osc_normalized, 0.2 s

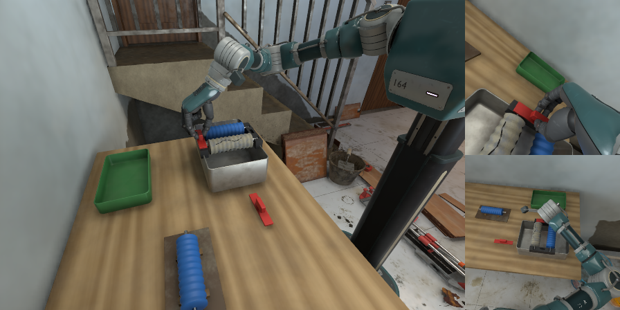R 581 -189 126, 0 0 -100, 100 1 0, 7, tips 15 37 123, 24 58 125, 6 58 125, -10 40 58, -21 40 52. Camera 646 363 432, -23 -79 -57, -96 29 -1

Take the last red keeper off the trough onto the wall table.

[0.005, 0.001, 0.042, 0.000, 0.000, 0.000, 1.00, 0.000, 0.000, 0.000, 0.000, 0.000, 0.000, 0.000, 0.000, 0.000, 0.000, 0.000, 0.000, -0.002, 0.006, -0.007]
